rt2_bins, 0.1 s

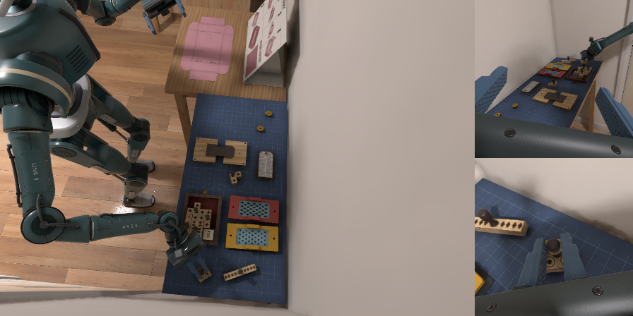R 443 -639 49, 44 -68 -59, -84 -54 0, 19. L 374 155 332, 34 -94 -7, -89 -29 -34, 110. Base. Camera 503 -697 1016, 8 42 -90, 99 -9 5

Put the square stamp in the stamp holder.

0 128 128 128 128 128 128 234 128 128 128 128 128 128 0 128 128 128
